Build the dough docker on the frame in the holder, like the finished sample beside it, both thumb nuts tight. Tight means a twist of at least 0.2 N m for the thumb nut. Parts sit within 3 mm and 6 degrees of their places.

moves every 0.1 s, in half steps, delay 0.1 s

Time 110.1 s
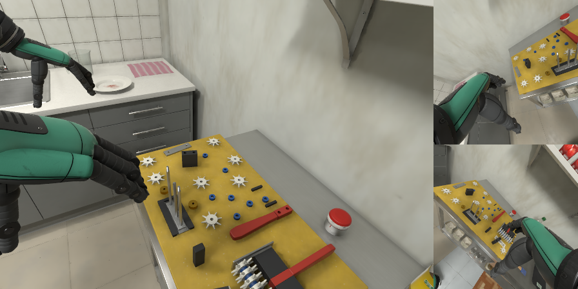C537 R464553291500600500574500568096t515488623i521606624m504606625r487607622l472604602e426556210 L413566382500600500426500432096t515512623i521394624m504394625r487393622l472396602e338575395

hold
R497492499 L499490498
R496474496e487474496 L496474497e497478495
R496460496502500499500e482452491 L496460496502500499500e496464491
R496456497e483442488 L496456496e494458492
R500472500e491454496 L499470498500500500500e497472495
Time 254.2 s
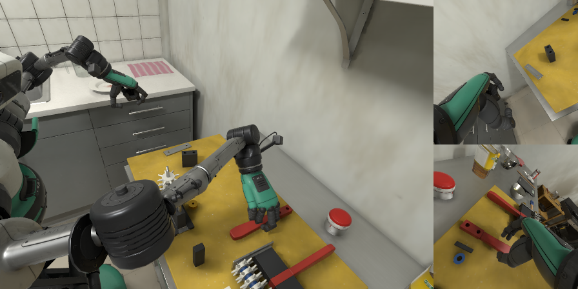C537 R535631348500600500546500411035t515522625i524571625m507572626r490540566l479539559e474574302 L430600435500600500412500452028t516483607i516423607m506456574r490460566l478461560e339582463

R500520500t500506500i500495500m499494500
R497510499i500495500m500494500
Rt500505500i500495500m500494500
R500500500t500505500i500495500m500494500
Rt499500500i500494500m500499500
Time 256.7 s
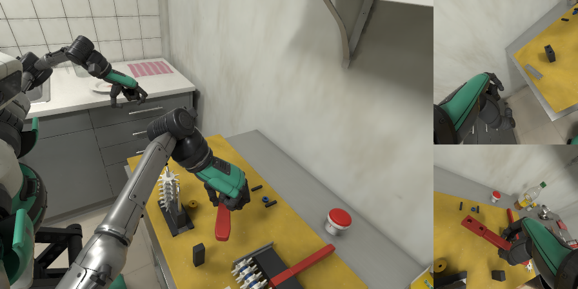C537 R508602336501600499600499501020t515529624i524564625m506564625r490543556l478542551e461569257 L430600435500600500412500452028t516483607i516423607m506456574r490460566l478461560e339582463

R432456472499434503500
R444468477499450503500
R456480484501468502500
R472492489501484502500
R486498494499492503500
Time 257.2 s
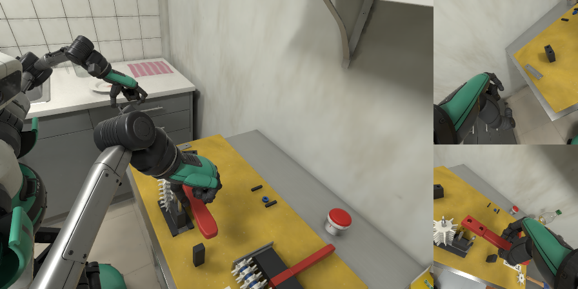C537 R493594330501600500589499546020t515529624i524564625m506564625r490543556l478542551e453578242 L430600435500600500412500452028t516483607i516423607m506456574r490460566l478461560e339582463

hold
R500500500
hold
hold
hold
R497504499500498500500
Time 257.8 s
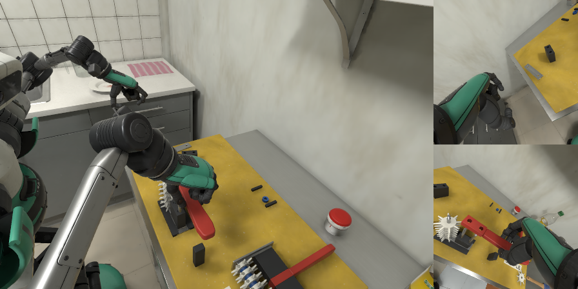C537 R492594330500600500588500548020t515529624i524564625m506564625r490543556l478542551e452579242 L430600435500600500412500452028t516483607i516423607m506456574r490460566l478461560e339582463

R497508499500496500500
R497510499
R500510500
R500512500
R500512500
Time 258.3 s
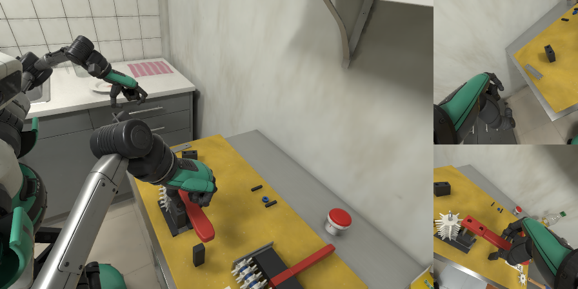C537 R491596330500600500587500549020t515529624i524564625m506564625r490543556l478542551e452581241 L430600435500600500412500452028t516483607i516423607m506456574r490460566l478461560e339582463

R499512498
R499510498
R500510500
R500510500
R500510500
